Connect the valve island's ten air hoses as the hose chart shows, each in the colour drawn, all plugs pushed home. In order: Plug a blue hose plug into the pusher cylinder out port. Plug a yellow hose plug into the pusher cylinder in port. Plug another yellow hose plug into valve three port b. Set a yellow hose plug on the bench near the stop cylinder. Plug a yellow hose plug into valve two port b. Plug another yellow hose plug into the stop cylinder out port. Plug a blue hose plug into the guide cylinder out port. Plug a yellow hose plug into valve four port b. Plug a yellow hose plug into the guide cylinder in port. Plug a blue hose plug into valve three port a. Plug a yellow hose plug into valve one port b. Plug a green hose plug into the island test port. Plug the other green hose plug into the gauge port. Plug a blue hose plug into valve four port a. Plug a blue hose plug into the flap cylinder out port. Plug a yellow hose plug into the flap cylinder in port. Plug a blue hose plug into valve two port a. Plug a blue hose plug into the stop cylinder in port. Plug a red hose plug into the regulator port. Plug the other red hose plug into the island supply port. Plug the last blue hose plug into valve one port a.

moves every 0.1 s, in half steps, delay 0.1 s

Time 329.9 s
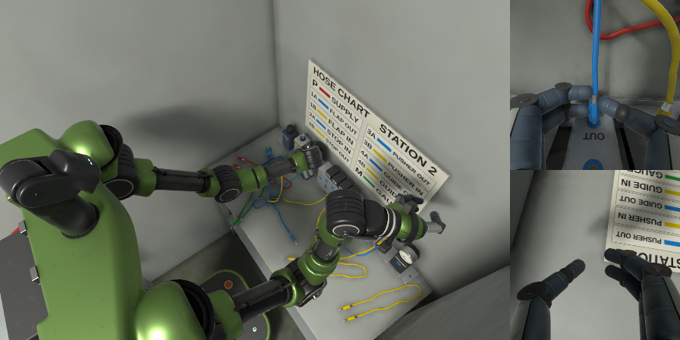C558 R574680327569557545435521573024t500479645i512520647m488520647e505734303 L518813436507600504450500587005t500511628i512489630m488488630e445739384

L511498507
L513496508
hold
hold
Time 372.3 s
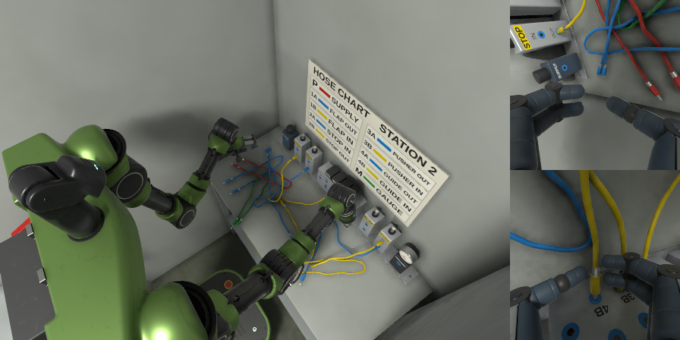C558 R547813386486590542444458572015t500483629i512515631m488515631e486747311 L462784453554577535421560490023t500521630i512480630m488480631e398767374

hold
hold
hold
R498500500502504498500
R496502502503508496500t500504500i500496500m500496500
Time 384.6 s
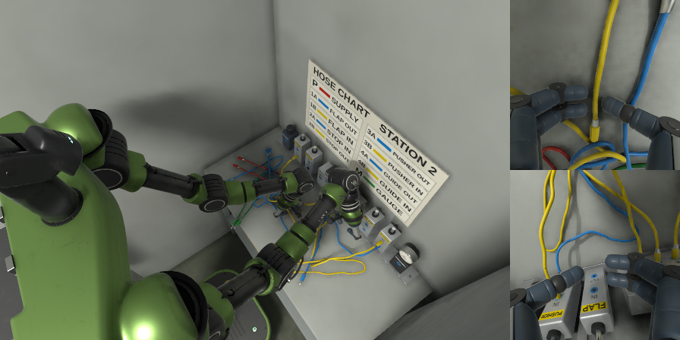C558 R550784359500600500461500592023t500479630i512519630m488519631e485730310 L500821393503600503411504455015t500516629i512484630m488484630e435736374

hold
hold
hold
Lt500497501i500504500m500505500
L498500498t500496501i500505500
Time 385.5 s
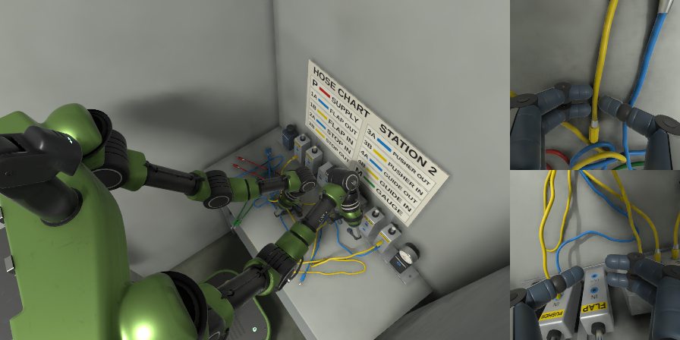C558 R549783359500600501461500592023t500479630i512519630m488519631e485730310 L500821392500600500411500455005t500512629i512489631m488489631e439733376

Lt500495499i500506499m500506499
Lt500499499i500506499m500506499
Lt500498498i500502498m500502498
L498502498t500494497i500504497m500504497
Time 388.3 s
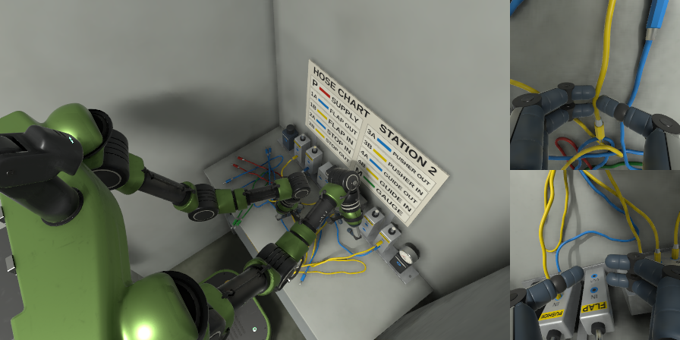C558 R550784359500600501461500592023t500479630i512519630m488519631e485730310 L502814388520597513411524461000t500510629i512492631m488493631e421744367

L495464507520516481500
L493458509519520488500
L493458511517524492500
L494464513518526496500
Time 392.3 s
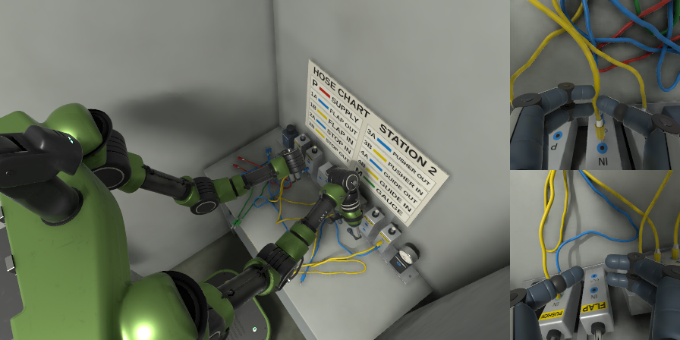C558 R550784360500600500461500592023t500479630i512519630m488519631e485730310 L505800426510599504461500592000t500510629i512492631m488493631e425741374

hold
hold
L502496504502500498500
L505496507501500496500
L507496509
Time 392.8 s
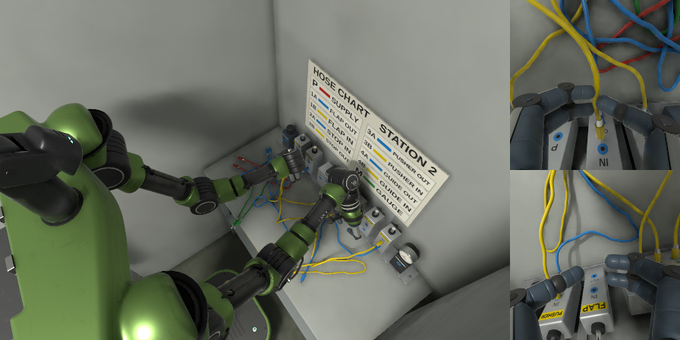C558 R550784359500600500461500592023t500479630i512519630m488519631e485730310 L505800426510599504462500593000t500510629i512492631m488493631e425741374

L509498507
L511498507
L509498505
L507498505
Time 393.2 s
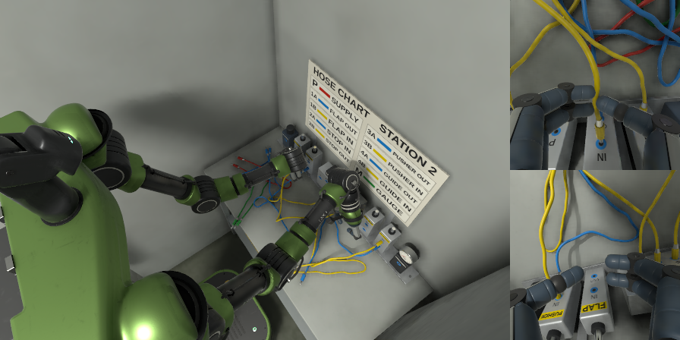C558 R550784360500600500461500592023t500479630i512519630m488519631e485730310 L507800428512599505462500592000t500510629i512492631m488493631e427740375

L507498505
L506498503
L504498503
L504498503
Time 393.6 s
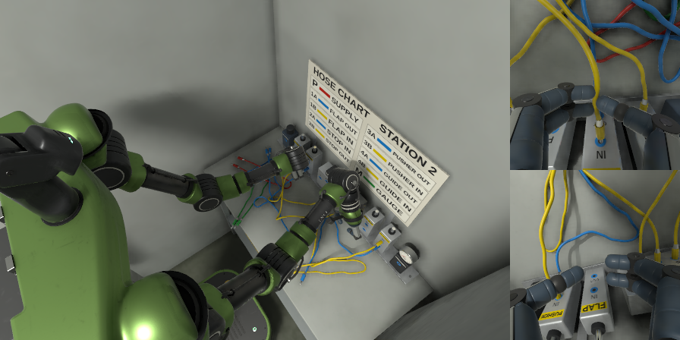C558 R550784360500600500461500592023t500479630i512519630m488519631e485730310 L508800429512599505462500592000t500510629i512492631m488493631e429739376

L504498503
L504496501
L502496500
hold
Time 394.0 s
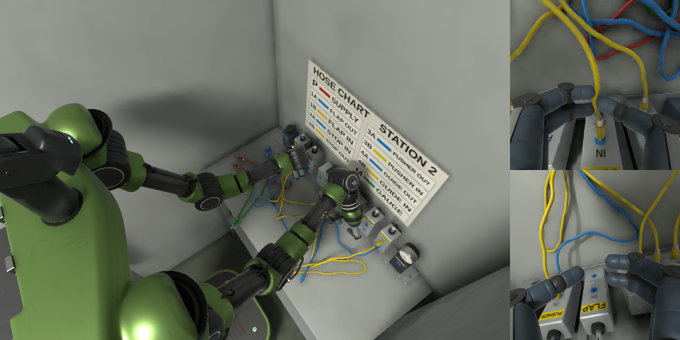C558 R549783359500600500461500592023t500479630i512519630m488519631e485730310 L509800430512599505462500592000t500510629i512492631m488493631e430738377

hold
L502498500
L504498501
L511498505500494500500t500495497i500504498m500503498
L515498508500488500500t500500499i500499499m500498499
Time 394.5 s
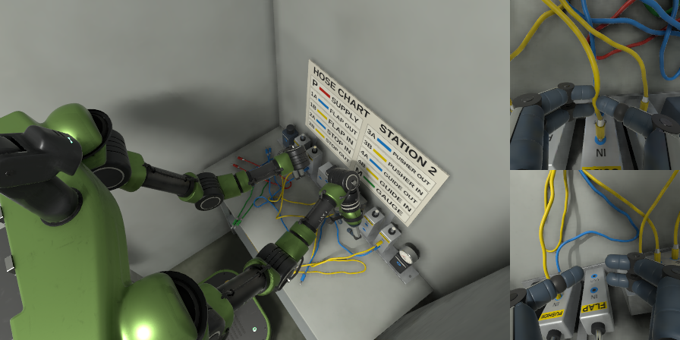C558 R549783359500600500461500592023t500479630i512519630m488519631e485730310 L510800430512599505462500592000t500510629i512492631m488493631e431738377

L520498512502484498500t500504500i500496500m500494500
L522498513502484498500
L522498515502482498500t500508500i500496498m500493500
L522496515500482498500t500507501i500497498
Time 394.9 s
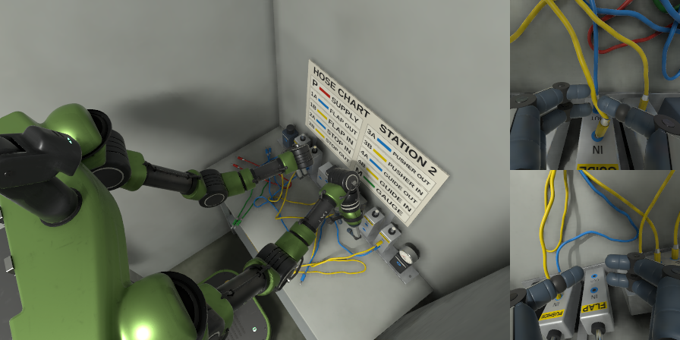C558 R549783359500600501461500592023t500479630i512519630m488519631e485730310 L512801431512599506454500589007t500512629i512486632m488489631e434735379

L520496516500486498500t500507501i500498498m500497500
L520494516500492500500t500505501i500499498
L518492512502496500500t500503501i500500499
L515492508t500501501i500501500
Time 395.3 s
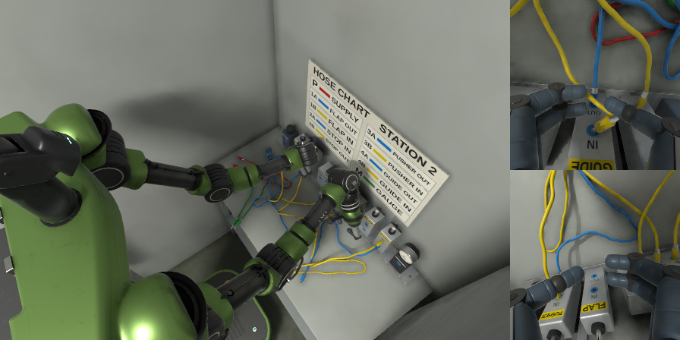C558 R549783359500600501461500592023t500479630i512519630m488519631e485730310 L515801433511599507446500584018t500519629i512483630m488485630e439731381

hold
Lt500500501i500501501
Lt500499501
Lt500498500
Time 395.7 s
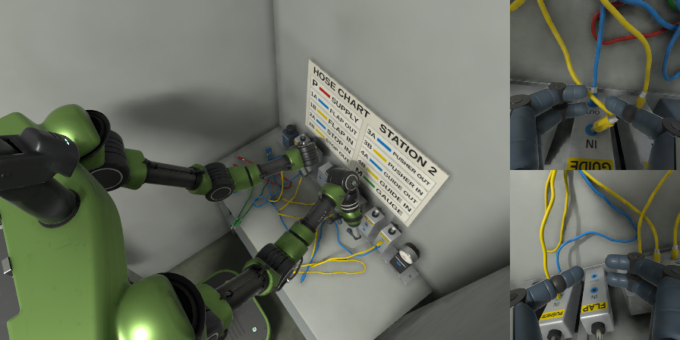C558 R549783359500600501461500592023t500479630i512519630m488519631e485730311 L515801434511599508444499583019t500520630i512484630m488485631e440730381

hold
Lt500496499
hold
L510492501t500495498
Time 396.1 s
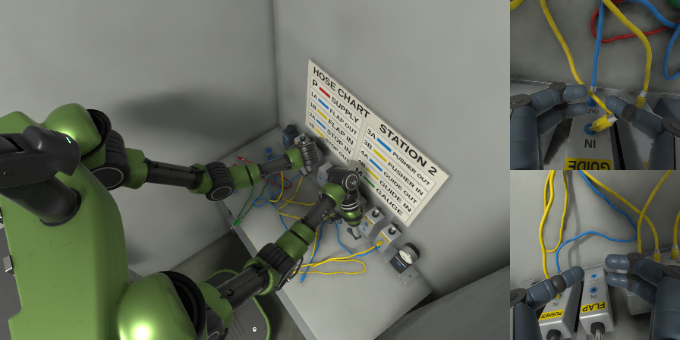C558 R549783360500600500461500592023t500479630i512519630m488519631e485730311 L515801434511599508444500583018t500520631i512484631m488485631e440730382

L508494499
L503494496t500495498
L501496494
L499496490
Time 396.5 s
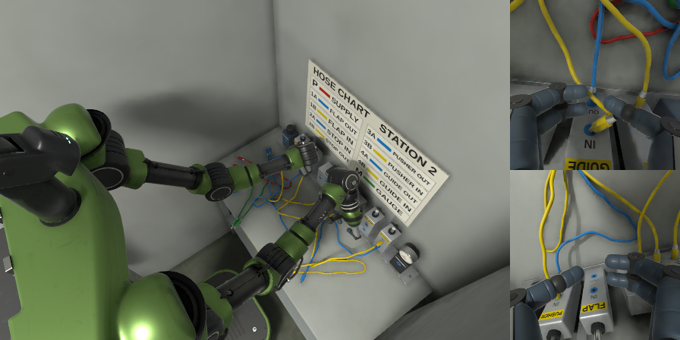C558 R549783360500600500461500592023t500479630i512519630m488519631e485730311 L515801434512599508445500583016t500518630i512484631m488485631e440731381

L499496488t500496498
L499496488
L499498492
Lt500499500
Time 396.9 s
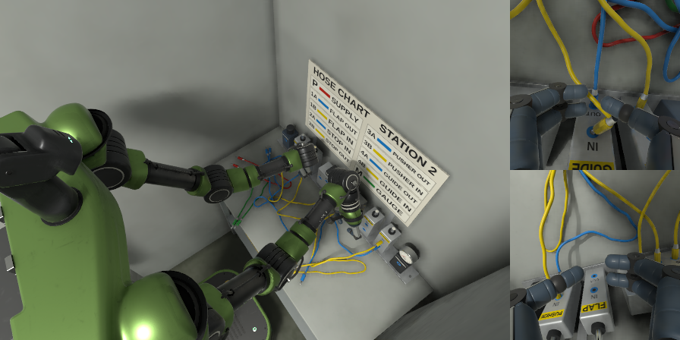C558 R550783359500600500461500592023t500479630i512519630m488519631e485730310 L514801432512599508445500584013t500515629i512484631m488485631e438732380

Lt500501500
Lt500501501
Lt500502501
L502498500t500502501
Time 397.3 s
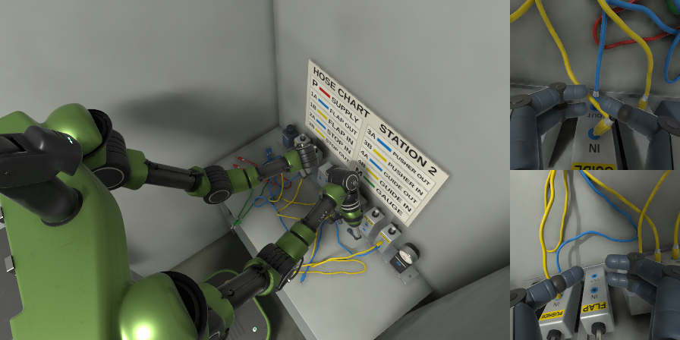C558 R550784359500600500461500592023t500479630i512519630m488519631e485730310 L514801432511599508445500584012t500514628i512484631m488485631e438732380

L504500498t500502501
L505502495t500502501
L507502491t500502501
L507504491
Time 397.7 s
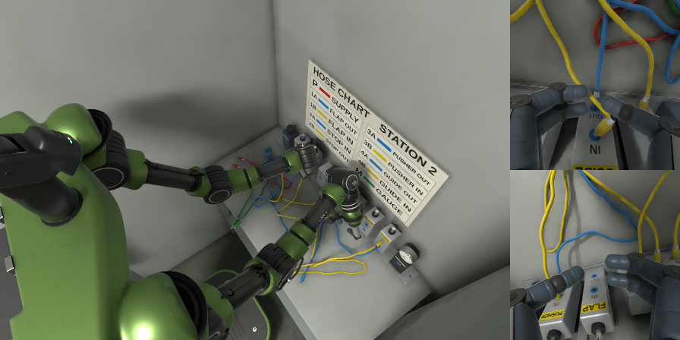C558 R549783359500600501461500592023t500479630i512519630m488519631e485730310 L514802432511599508445499584014t500516629i512484631m488485631e438732380

L509504491t500501500
L509504493
L509500495
L508500497
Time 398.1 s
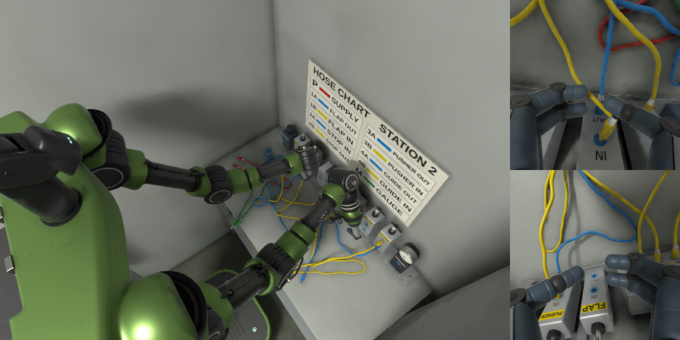C558 R549783359500600500461500592023t500479630i512519630m488519631e485730310 L515803430511599508445499584016t500518630i512484631m488485631e439732379

Lt500499500
hold
hold
hold
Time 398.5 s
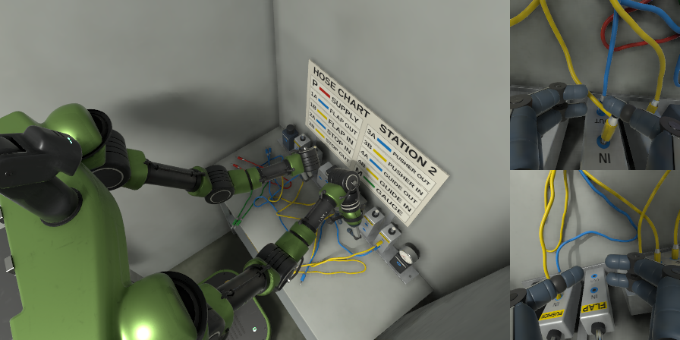C558 R549783359500600501461500592023t500479630i512519630m488519631e485730310 L516804429511599508445499584015t500517630i512484631m488485631e440731379

L504494500
L506492497
L507492495
L508494497
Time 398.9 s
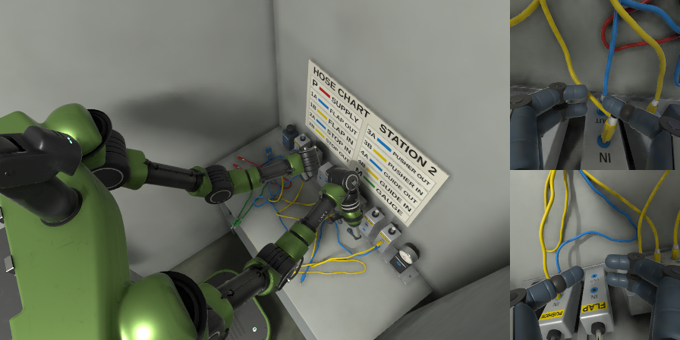C558 R549783359500600501461500592023t500479630i512519630m488519631e485730310 L516804429511599508445499584015t500517630i512484631m488485631e440731379

L508496499
L508496503
L508494503
L509494505
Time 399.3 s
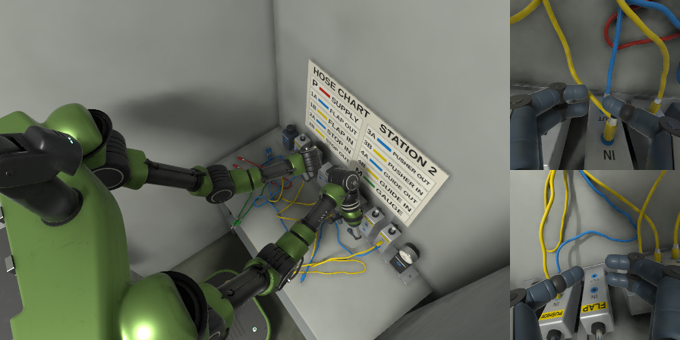C558 R550783359500600501461500592023t500479630i512519630m488519631e485730310 L517803429511599508445499584015t500516630i512484631m488485631e441730379

L511494505
L511494507
L511492507t500501500
hold
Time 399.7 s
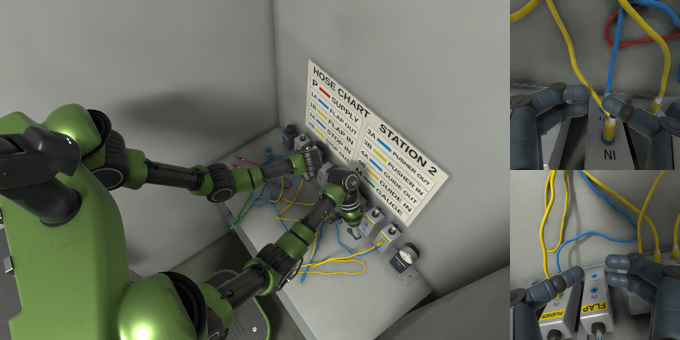C558 R549783359500600501461500592023t500479630i512519630m488519631e485730310 L517803429511599508445499584014t500516629i512484631m488485631e442730380

hold
hold
L506494503
L498494500500502498500t500503501i500499500m500498500
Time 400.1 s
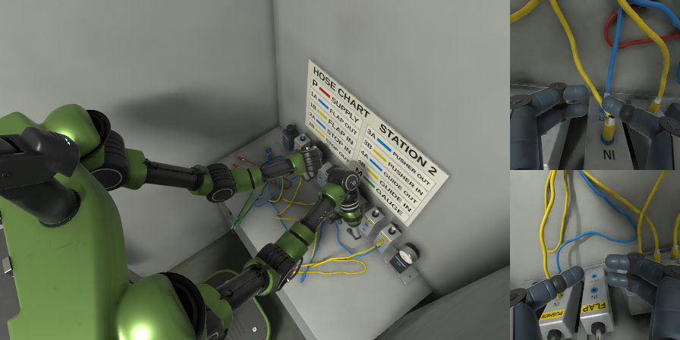C558 R549783359500600501461500592023t500479630i512519630m488519631e485730311 L517803429511599508445499584014t500516629i512484631m488485631e442729380

L492494501
L486494504t500503501m500499500
L485492508
L483488512
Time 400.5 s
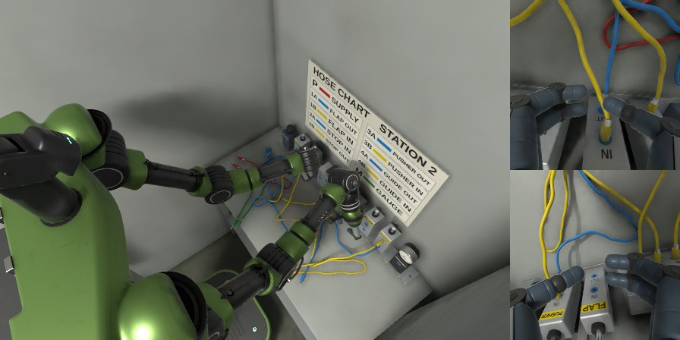C558 R550784359500600501461500592023t500479630i512519630m488519631e485730311 L516803429512599508445500584017t500518629i512483631m488483631e439732379

L483488512
L485486510t500499500
L489490505
hold
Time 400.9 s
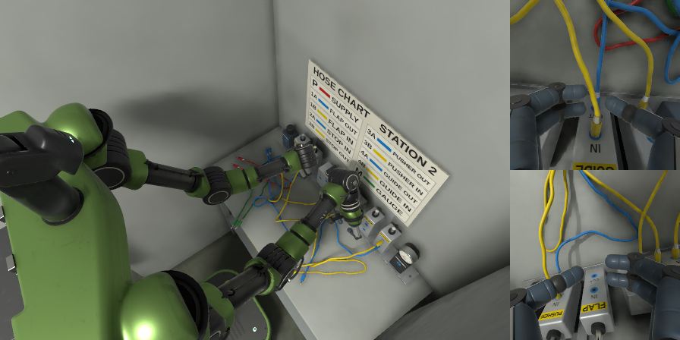C558 R550784360500600500461500592023t500479630i512519630m488519631e485730310 L513801432512599508446500584019t500519630i512483631m488483631e437733379

hold
hold
L502498502
L507498505498500502500t500499500
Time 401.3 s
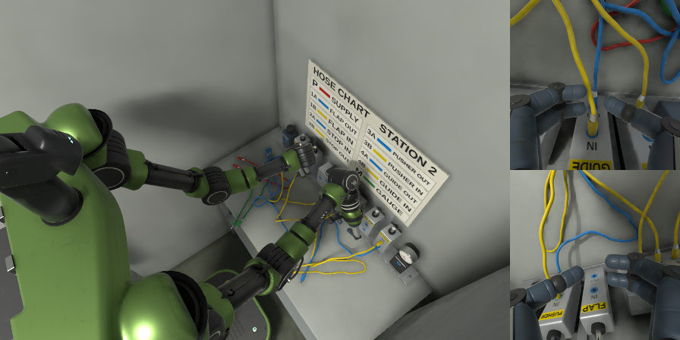C558 R550784359500600500461500592023t500479630i512519630m488519631e485730310 L513800432512599508446500584018t500518630i512483631m488483631e436734379

L513498510498502502500i500501500
L520498514498502502500
L520498514498502502500
L518498512498502502500
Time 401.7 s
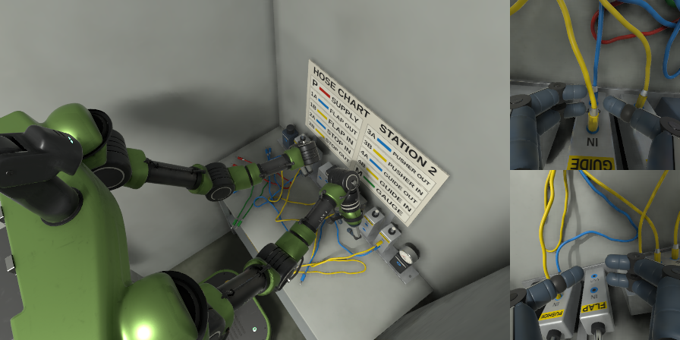C558 R550784360500600500461500592023t500479630i512519630m488519631e485730310 L516800434510599506446500584017t500517630i512484631m488483631e440731381

L513496508
L509496505500502502500
hold
L500498500
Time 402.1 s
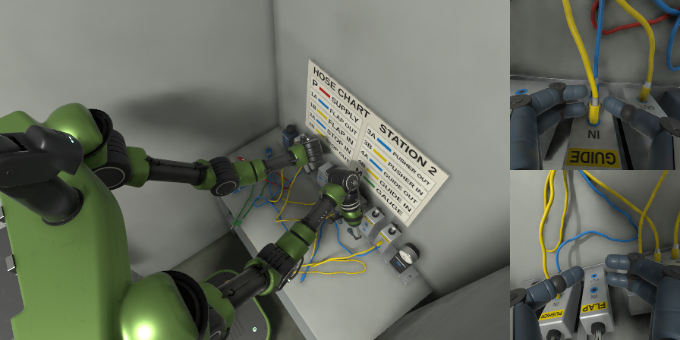C558 R550784360500600500461500592023t500479630i512519630m488519631e485730310 L518800436509599506447500585017t500517630i512484631m488483631e444726384

hold
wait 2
Lt500495500i500505500m500505500
hold
Lt500495500i500505500m500505500
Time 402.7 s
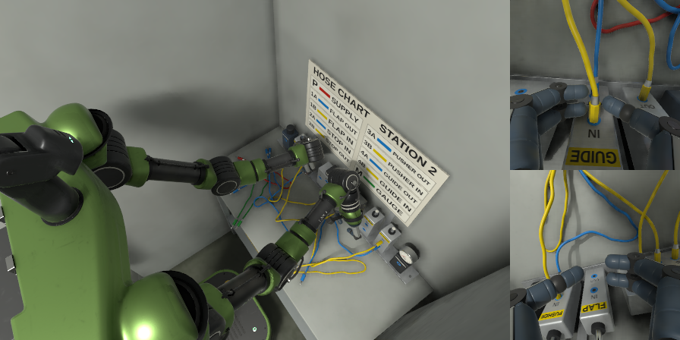C558 R550784359500600500461500592023t500479630i512519630m488519631e485730310 L519800436509599506448500585013t500515630i512486631m488485631e445726384

Lt500500499i500505500m500505500
Li500505500m500500499
Lt500500499i500505499m500500499
Li500501499m500501499
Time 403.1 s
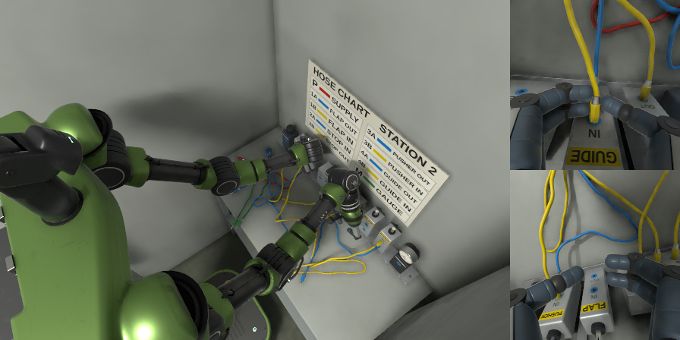C558 R550784359500600500461500592023t500479630i512519630m488519631e485730310 L519800436509599506448500585009t500515630i512490631m488488631e445726384

Lt500493496i500504497m500506498
Lt500487492i500509494m500511495
Lt500483488i500512492m500513493
Li500512493
Lt500485490
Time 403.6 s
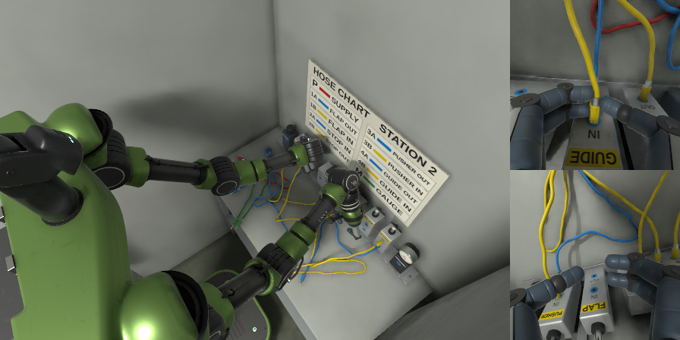C558 R550784360500600500461500592023t500479630i512519630m488519631e485730310 L519801436509599506448500585005t500513628i512492629m488489630e445726384

hold
hold
L498496498
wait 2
L498496498500500498500
L498496498502498498500
hold
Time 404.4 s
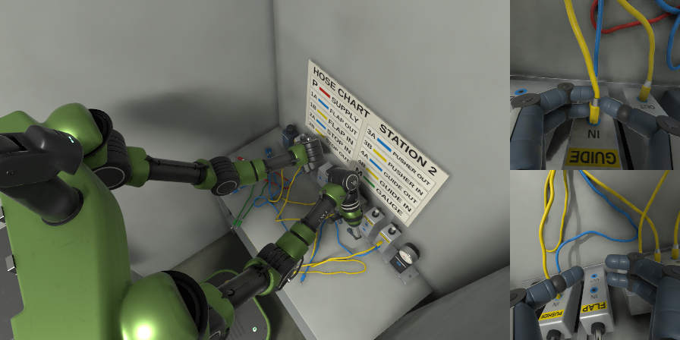C558 R550784360500600500461500592023t500479630i512519630m488519631e485730310 L519801436509599506448500585005t500512628i512492629m488489630e445726384

L500496500
L502496502t500487492i500510495m500511494
L504496503t500490494i500507496m500509495
L504496503t500489493i500509496m500510495
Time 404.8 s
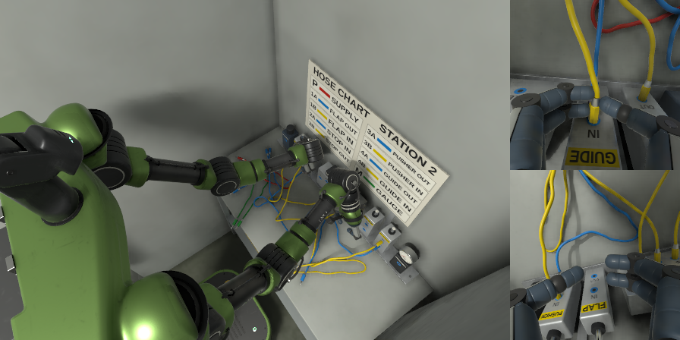C558 R549783359500600501461500592023t500479630i512519630m488519631e485730310 L519801436509599506447500585005t500513628i512492629m488489630e445726384

L507496505t500487492i500510495m500511494
Lt500486490i500511493m500513493
hold
hold
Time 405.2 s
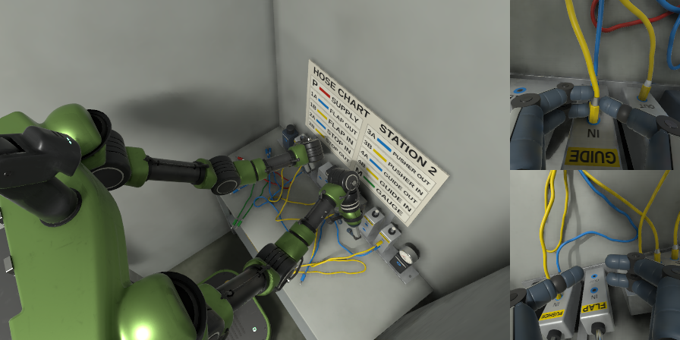C558 R549783359500600501461500592023t500479630i512519630m488519631e485730310 L519801436509599506447500585005t500512628i512491630m488489630e446725384

Lt500486491i500511494
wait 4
L502496500
L498496498
L496496497
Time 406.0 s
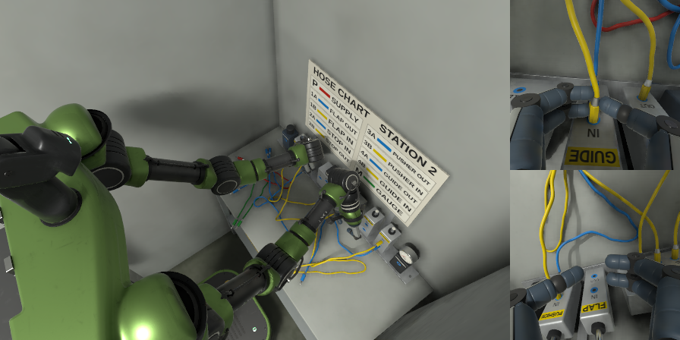C558 R549783359500600501461500592023t500479630i512519630m488519631e485730310 L519801436510599507447500585005t500512627i512491629m488489630e445725384

L496496497
L496496497
L496496497
hold
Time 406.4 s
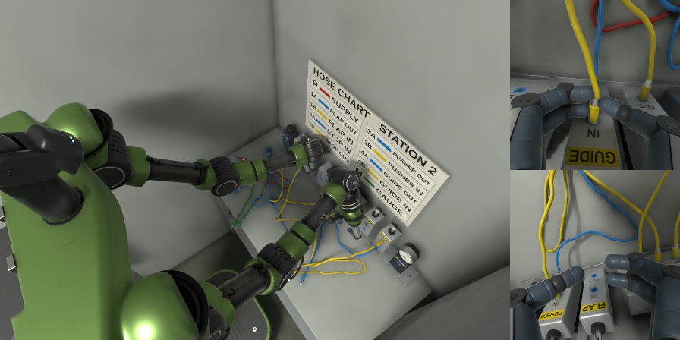C558 R550784360500600500461500592023t500479630i512519630m488519631e485730310 L519801436510599506447500585005t500512627i512492629m488489630e444726384

L496496497t500489494i500509496m500510495
hold
Lt500488493i500509495
Lt500492495i500505497m500507496
Lt500499499i500498499m500500499
Lt500504501i500493500m500495500
Lt500505502i500492501m500495500
Lt500505502i500493501m500495500
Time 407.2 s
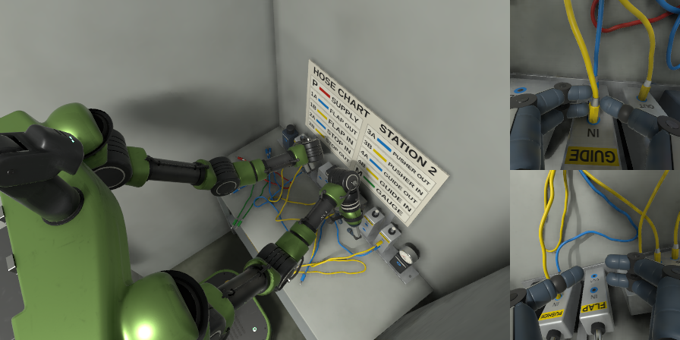C558 R550784360500600500461500592023t500479630i512519630m488519631e485730310 L519800436510599506447500585011t500515628i512488630m488486630e444726384

L498498498t500503501i500497501m500498500
Lt500501500
hold
Lt500499500
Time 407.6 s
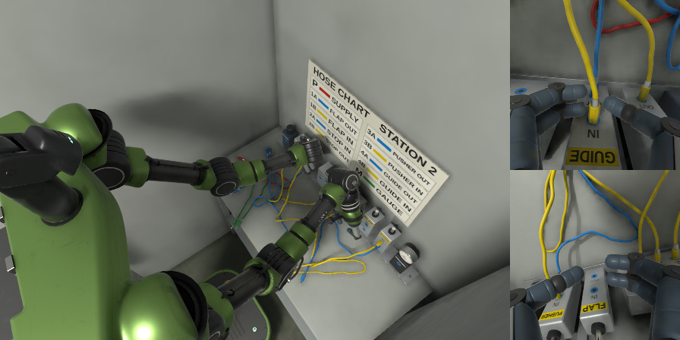C558 R550784359500600500461500592023t500479630i512519630m488519631e485730310 L518800436510599506447500585018t500518630i512483631m488483631e444726383

hold
hold
R496498497503504496500 L491480493501500496500
R493500493507506489500 L483460490503500494500t500501500
R491500489514512480500 L462436483502498498500
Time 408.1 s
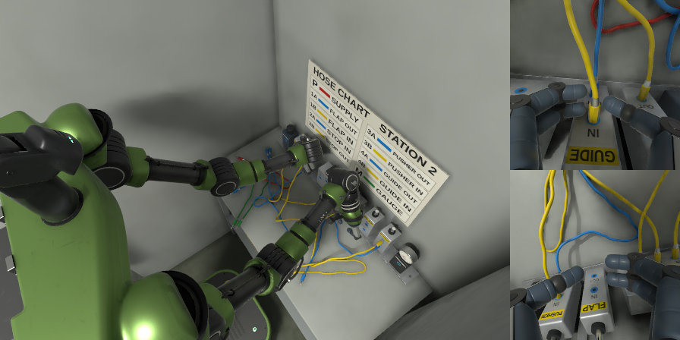C558 R550783359501600501462499592023t500479630i512519630m488519631e485731310 L518800436510599507447500585017t500517630i512483631m488483631e443727383

R486500486519516473500 L445418481498494502500t500503500i500498500m500498500
R484500482521522473500 L427414483497486504500
R483500480521526477500 L416420488495478505500t500503500i500497500m500497500
R485500480522528481500 L409426499498472498500
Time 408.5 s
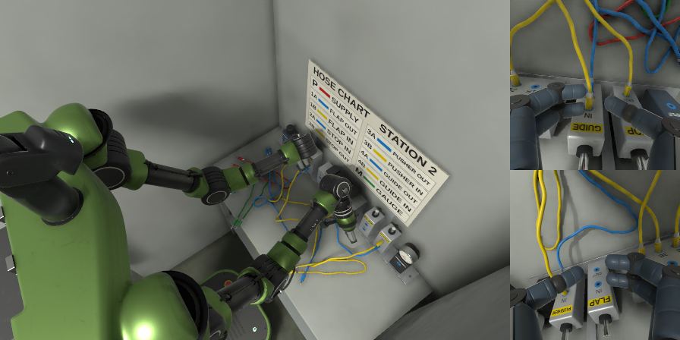C558 R548784358515598510470495595023t500479630i512519630m488519631e478737303 L510786433511599507444500583021t500520630i512482631m488482631e434735379

R485500480522530483500 L409430511501470490500
R483502478522532485500 L410434523506468481500
R481502476525534487500 L413438533507468475500
R481500476525534489500 L414444541509466473500
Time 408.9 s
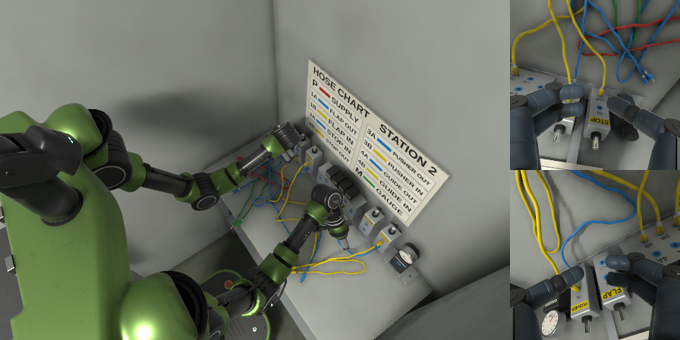C558 R546784354529594519487484598023t500479630i512519630m488519631e471743296 L494774435515598510430504571024t500522630i512480631m488480631e424741378

R481500476525534489500 L417448545507468475500
R479500478525532491500 L427458545505470477500
R479502478526532495500 L441466544502474482500
R479502478526532497500 L458476535500480488500
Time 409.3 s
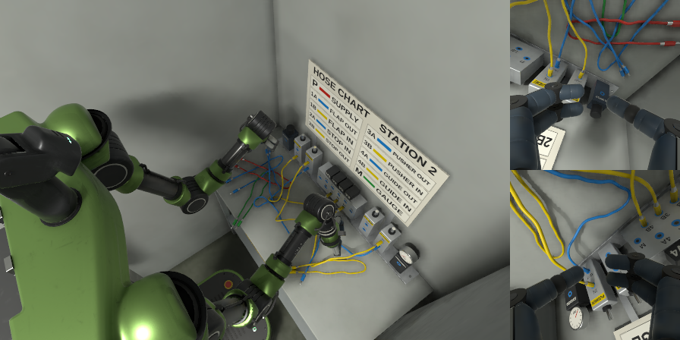C558 R543784351541588526506469595023t500479630i512519630m488519631e465746289 L480764443529594518419514557024t500522630i512480631m488480631e413745378

R479502476526534501500 L471484528499486492500
R479504476527534503500 L484490516500492496500
R479504478525534503500
R479504478525534505500
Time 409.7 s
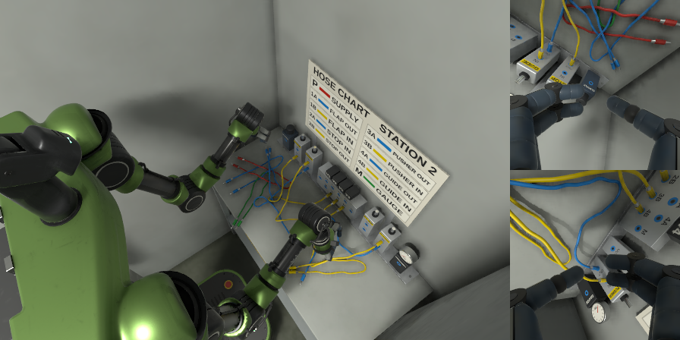C558 R539784347547583531525454585023t500479630i512519630m488519631e460749282 L474761449533592521415520548024t500522630i512480631m488480631e411745379

R479504478525534507500
R479504478525534509500
R479504480524532511500
R477504481522532513500
